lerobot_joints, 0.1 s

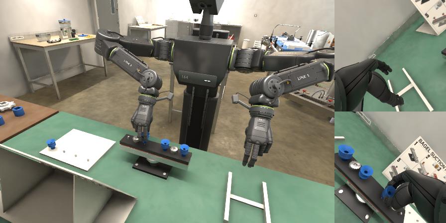R joints 105 35 -114 113 56 -62 84, 533 -85 128, 0 0 -100, 99 10 0, 14, tips 13 27 103, 20 53 105, 5 54 105, -9 36 47, -18 35 42. L joints 117 61 -121 116 64 -59 66, 533 253 168, 0 0 -100, -100 -4 0, 66, tips 12 0 105, 20 -78 106, 5 -79 105, -8 -34 55, -18 -33 50. Torso joints 697. Base. Camera 1001 158 537, -82 -29 -50, -36 93 5
{"right_j1.pos": 105.1, "right_j2.pos": 35.4, "right_j3.pos": -113.9, "right_j4.pos": 112.8, "right_j5.pos": 56.3, "right_j6.pos": -62.3, "right_j7.pos": 84.1, "right_grip.pos": 17, "right_thumb_x.pos": 12.5, "right_thumb_y.pos": 26.9, "right_thumb_z.pos": 103.2, "right_index_x.pos": 20.0, "right_index_y.pos": 52.9, "right_index_z.pos": 105.0, "right_middle_x.pos": 5.3, "right_middle_y.pos": 54.4, "right_middle_z.pos": 104.7, "right_ring_x.pos": -9.0, "right_ring_y.pos": 35.6, "right_ring_z.pos": 47.2, "right_little_x.pos": -17.9, "right_little_y.pos": 35.3, "right_little_z.pos": 42.2, "left_j1.pos": 116.8, "left_j2.pos": 60.8, "left_j3.pos": -120.8, "left_j4.pos": 116.2, "left_j5.pos": 63.9, "left_j6.pos": -58.9, "left_j7.pos": 66.4, "left_grip.pos": 82, "left_thumb_x.pos": 12.4, "left_thumb_y.pos": 0.2, "left_thumb_z.pos": 104.6, "left_index_x.pos": 19.8, "left_index_y.pos": -78.3, "left_index_z.pos": 105.5, "left_middle_x.pos": 5.2, "left_middle_y.pos": -78.9, "left_middle_z.pos": 105.4, "left_ring_x.pos": -8.1, "left_ring_y.pos": -34.1, "left_ring_z.pos": 55.2, "left_little_x.pos": -17.9, "left_little_y.pos": -32.8, "left_little_z.pos": 50.0, "t1.pos": 696.9, "forward.pos": 0.0, "left.pos": 0.0, "turn_left.pos": 0.0}

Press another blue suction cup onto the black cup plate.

{"right_j1.pos": 104.3, "right_j2.pos": 35.3, "right_j3.pos": -114.2, "right_j4.pos": 112.6, "right_j5.pos": 55.4, "right_j6.pos": -62.0, "right_j7.pos": 84.5, "right_grip.pos": 0, "right_thumb_x.pos": 16.4, "right_thumb_y.pos": 46.3, "right_thumb_z.pos": 96.3, "right_index_x.pos": 18.0, "right_index_y.pos": 43.0, "right_index_z.pos": 102.0, "right_middle_x.pos": 4.3, "right_middle_y.pos": 40.8, "right_middle_z.pos": 98.8, "right_ring_x.pos": -9.1, "right_ring_y.pos": 35.7, "right_ring_z.pos": 47.2, "right_little_x.pos": -17.7, "right_little_y.pos": 35.3, "right_little_z.pos": 42.2, "left_j1.pos": 116.8, "left_j2.pos": 60.8, "left_j3.pos": -120.8, "left_j4.pos": 116.2, "left_j5.pos": 63.9, "left_j6.pos": -58.9, "left_j7.pos": 66.4, "left_grip.pos": 82, "left_thumb_x.pos": 12.5, "left_thumb_y.pos": 0.1, "left_thumb_z.pos": 104.7, "left_index_x.pos": 19.9, "left_index_y.pos": -78.1, "left_index_z.pos": 105.5, "left_middle_x.pos": 5.1, "left_middle_y.pos": -79.4, "left_middle_z.pos": 105.3, "left_ring_x.pos": -8.1, "left_ring_y.pos": -34.2, "left_ring_z.pos": 55.2, "left_little_x.pos": -17.5, "left_little_y.pos": -33.4, "left_little_z.pos": 49.2, "t1.pos": 696.9, "forward.pos": 0.0, "left.pos": 0.0, "turn_left.pos": 0.0}
